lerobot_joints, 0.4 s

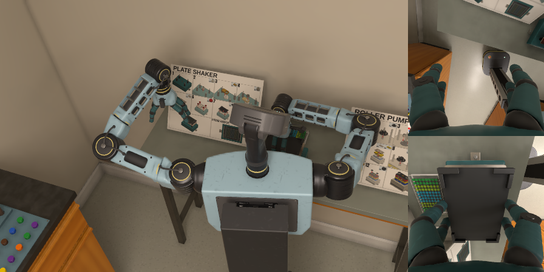R joints 78 28 -87 100 -101 89 86, 447 -62 111, 0 0 -100, -97 26 0, 96, tips 19 -56 131, 19 56 132, -19 56 132, -19 -57 132. L joints 110 77 -79 113 -73 116 -50, 379 347 345, 0 0 -100, 0 -100 0, 112, tips 19 66 131, 19 -66 131, -19 -66 131, -19 66 131. Torso joints 779. Base. Camera -830 -96 1638, 64 17 -75, 12 -98 -12
{"right_j1.pos": 78.3, "right_j2.pos": 28.4, "right_j3.pos": -86.9, "right_j4.pos": 99.9, "right_j5.pos": -100.8, "right_j6.pos": 89.2, "right_j7.pos": 86.1, "right_grip.pos": 86, "right_thumb_x.pos": 18.6, "right_thumb_y.pos": -55.9, "right_thumb_z.pos": 131.0, "right_index_x.pos": 18.6, "right_index_y.pos": 56.2, "right_index_z.pos": 131.7, "right_middle_x.pos": -18.6, "right_middle_y.pos": 55.7, "right_middle_z.pos": 131.8, "right_ring_x.pos": -18.6, "right_ring_y.pos": -56.7, "right_ring_z.pos": 132.1, "left_j1.pos": 109.9, "left_j2.pos": 77.4, "left_j3.pos": -79.2, "left_j4.pos": 112.7, "left_j5.pos": -73.1, "left_j6.pos": 115.7, "left_j7.pos": -50.4, "left_grip.pos": 100, "left_thumb_x.pos": 18.6, "left_thumb_y.pos": 66.1, "left_thumb_z.pos": 131.0, "left_index_x.pos": 18.6, "left_index_y.pos": -66.1, "left_index_z.pos": 131.0, "left_middle_x.pos": -18.6, "left_middle_y.pos": -66.1, "left_middle_z.pos": 131.0, "left_ring_x.pos": -18.6, "left_ring_y.pos": 66.1, "left_ring_z.pos": 131.0, "t1.pos": 779.1, "forward.pos": 0.0, "left.pos": 0.0, "turn_left.pos": 0.0}

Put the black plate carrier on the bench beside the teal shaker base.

{"right_j1.pos": 78.8, "right_j2.pos": 28.4, "right_j3.pos": -86.5, "right_j4.pos": 100.3, "right_j5.pos": -100.2, "right_j6.pos": 89.8, "right_j7.pos": 86.4, "right_grip.pos": 72, "right_thumb_x.pos": 18.6, "right_thumb_y.pos": -30.4, "right_thumb_z.pos": 131.8, "right_index_x.pos": 18.6, "right_index_y.pos": 19.2, "right_index_z.pos": 131.7, "right_middle_x.pos": -18.6, "right_middle_y.pos": 19.7, "right_middle_z.pos": 131.8, "right_ring_x.pos": -18.6, "right_ring_y.pos": -19.3, "right_ring_z.pos": 132.4, "left_j1.pos": 109.9, "left_j2.pos": 77.5, "left_j3.pos": -79.2, "left_j4.pos": 112.8, "left_j5.pos": -73.1, "left_j6.pos": 115.7, "left_j7.pos": -50.4, "left_grip.pos": 100, "left_thumb_x.pos": 18.6, "left_thumb_y.pos": 66.1, "left_thumb_z.pos": 131.0, "left_index_x.pos": 18.6, "left_index_y.pos": -66.1, "left_index_z.pos": 131.0, "left_middle_x.pos": -18.6, "left_middle_y.pos": -66.1, "left_middle_z.pos": 131.0, "left_ring_x.pos": -18.6, "left_ring_y.pos": 66.1, "left_ring_z.pos": 131.0, "t1.pos": 779.2, "forward.pos": 0.0, "left.pos": 0.0, "turn_left.pos": 0.0}
